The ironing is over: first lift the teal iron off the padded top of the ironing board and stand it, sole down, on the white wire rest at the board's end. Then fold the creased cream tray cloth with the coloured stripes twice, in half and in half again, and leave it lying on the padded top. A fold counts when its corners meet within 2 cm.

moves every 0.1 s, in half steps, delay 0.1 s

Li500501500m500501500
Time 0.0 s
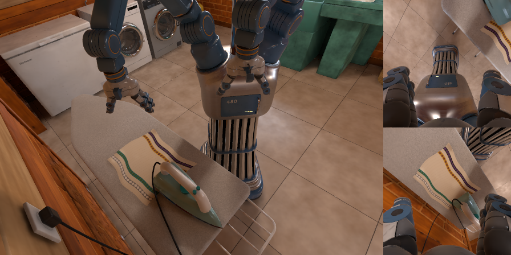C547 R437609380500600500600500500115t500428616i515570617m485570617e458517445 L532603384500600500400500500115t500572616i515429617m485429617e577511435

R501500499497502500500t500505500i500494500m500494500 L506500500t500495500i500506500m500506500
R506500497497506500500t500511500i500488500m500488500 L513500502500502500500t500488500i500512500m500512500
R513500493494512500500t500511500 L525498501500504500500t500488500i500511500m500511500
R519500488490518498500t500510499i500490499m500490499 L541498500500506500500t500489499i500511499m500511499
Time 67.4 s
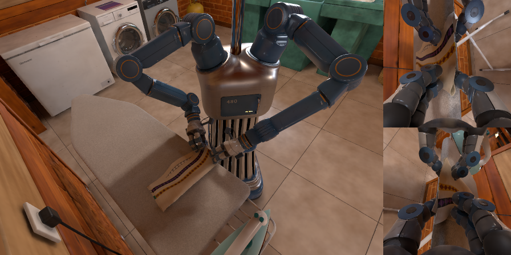C547 R493675384519540410456421456013t500481616i515516618m485516618e430598424 L509675368416553488543579544011t500517616i515484618m485483618e617605395

R503502503t500506500i500492501m500491501 L503502503t500495500i500508500m500507502e500500500
R501504501t500506500i500493499m499493499 Lt500494500i500508497m500508500e500502500
Rt500506500i500494498m499496498 Lt500494500i500507497e500500500
Rt500506499i500495498m499497497 L499504501t500494500m499503499e500502500
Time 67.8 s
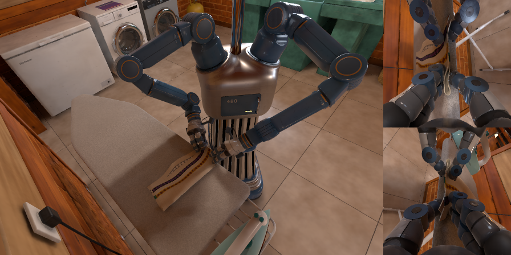C547 R493675384518539410457421457003t500487616i515510620m486514622e430598424 L510675369416553487543579543001t500512616i515490620m485487621e618605395

R501506499t500506500 Lt500493499e501504501
Rt500506500 Lt500498498
L499504501t500499498
Rt500505497i500497499m498491498 Lt500495497i499502499m499506498
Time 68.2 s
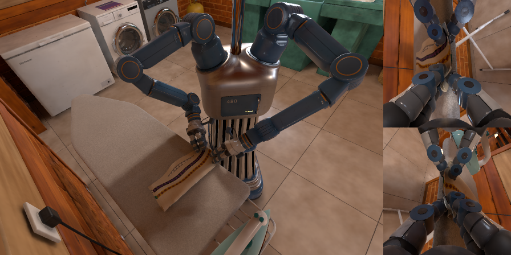C547 R493675384518539410457421457000t500491617i515509620m487516622e430599424 L510675369416553487543579543000t500508618i516491620m485486622e618604395

Rt500506496i499495498m498489497 Lt500491496i499503499m499508497
Li499504498m499509496
Li500504498m499507496
Ri499495498 Lm499507497
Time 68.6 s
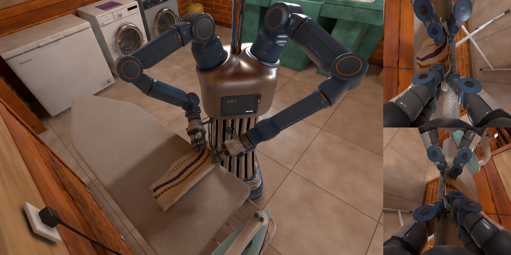C547 R493675385518539410457421457000t500493617i516509620m487514622e430599424 L510675369416553487543579543000t500507617i516490620m486486622e618605395

Rt500507496m498491496 Lm499508497
R501504499t500507495i499494497m498490496
Rt500508495
R501502499t500509494i499493496m497490495 L497502500501500499500
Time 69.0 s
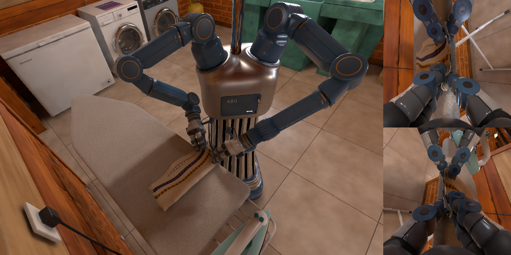C547 R493675384518539410457421457000t500492617i516509620m487513621e430599424 L510675369416553487543579543000t500507617i517491620m486486622e618605395

R501500499503498497500t500510494m497489495 L497500500503500497500t500492495i498505498m499509496
R501498499504498496500i499493497 L496498501504500496500t500491495m499509496
R499492499506500494500i498494497 L494494500506500494500t500493496i498503499m499507497
R496486496509500492500 L493486496509500492500
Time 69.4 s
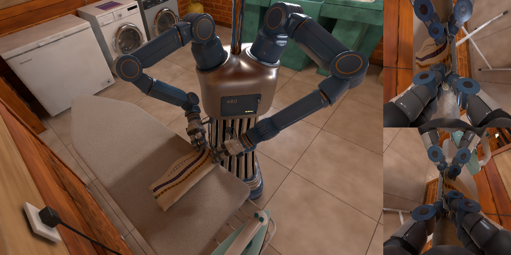C547 R493674384519540410456422456000t500492617i517507619m487512621e430597424 L510674369417554488544578545000t500507617i517491620m485487622e616601394

R490476490513500488500t500508495i498495497m498492496 L489476491513500488500
R485468484516500482500t500506497i498496499m500495498 L483466485516500485500
R483464483520500478500t500506497m501495498 L477458478520500481500
R481458483525500477500t500506496i498495497 L479458481523500475500t500492496i499504498m501505498
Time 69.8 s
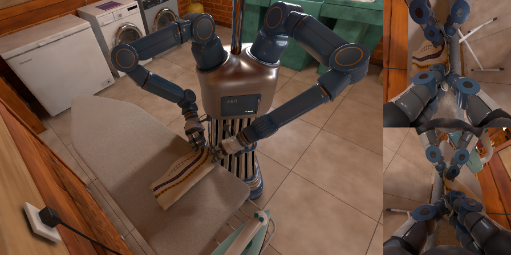C547 R492669382523546414449431449000t500493616i517509620m484509620e428586425 L508669367422563493551569551000t500507617i517491620m484490621e612594391

R482450484525500477500t500507495i498494497m501493497 L481450483522500477500i499505498
R481444483522500479500t500508495i498494497 L481442480520500478500t500491495m501506497
R479438478517500481500t500509494i498494497m501493497 L479438478520500481500i499507497m501507497
R478430477516500482500t500510494i498494497m501493497 L477430478517500483500t500491494
